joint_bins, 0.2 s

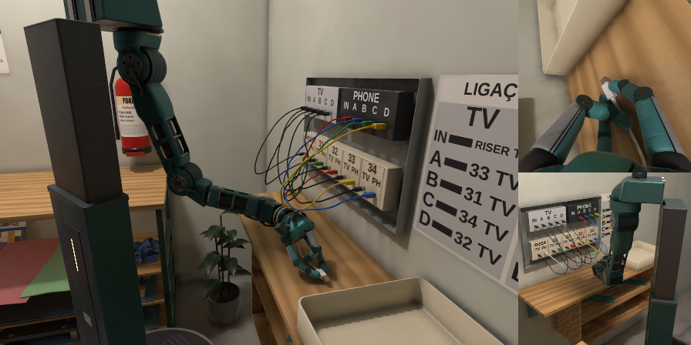R joints 62 12 69 75 43 107, 193 -538 32, -19 -78 -60, 15 58 -80, 24, tips 0 30 106, 14 8 154, -13 8 154. Torso joints 734. Base. Camera -421 -826 493, 75 60 -30, 63 -78 1

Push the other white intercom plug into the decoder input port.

131 121 145 138 123 115 17 128 128 128 128 128 128 128 128 128 128 128 128 128
